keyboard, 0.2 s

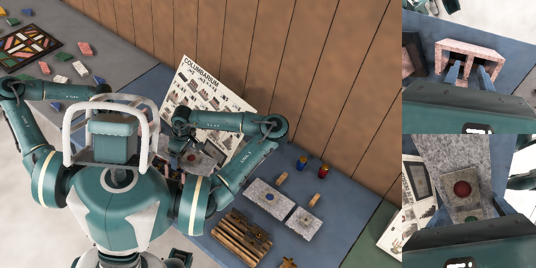R -22 1156 892, 0 100 0, -51 0 -86, 94. L -303 1199 1031, 0 100 0, -76 0 65, 40. Base. Camera 1308, 3 75 66, 100 -4 0

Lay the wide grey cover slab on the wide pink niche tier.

R> a5 f3 w2 x10
